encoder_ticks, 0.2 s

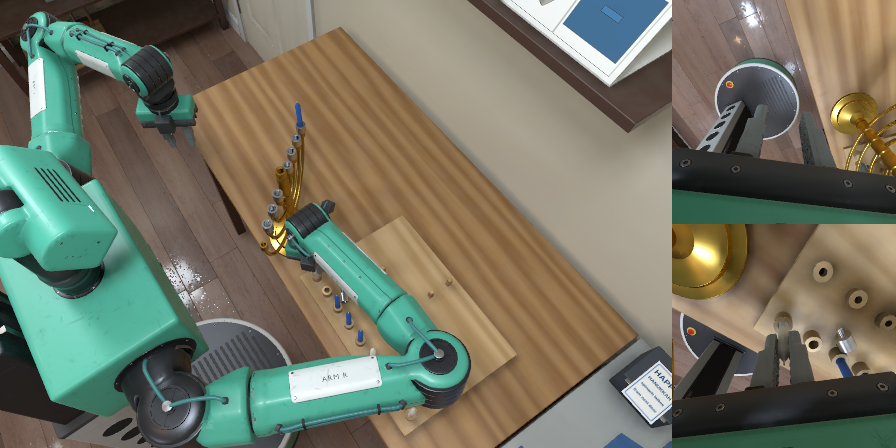R joints 91 30 -101 122 -95 81 -128, 430 -64 80, 0 0 -100, 66 -75 0, 11. L joints 106 72 -76 142 117 -104 129, 326 290 282, 0 0 -100, 83 -56 0, 34. Torso joints 629. Base. Camera 226 -487 1146, 26 40 -88, 81 -58 -3
3079,2384,902,3441,964,2971,592,11,3258,2872,1187,3661,3379,866,3521,34,629,0,0,2048

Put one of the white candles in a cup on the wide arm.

3080,2384,902,3441,965,2971,592,0,3258,2872,1187,3661,3379,866,3521,34,629,0,0,2048
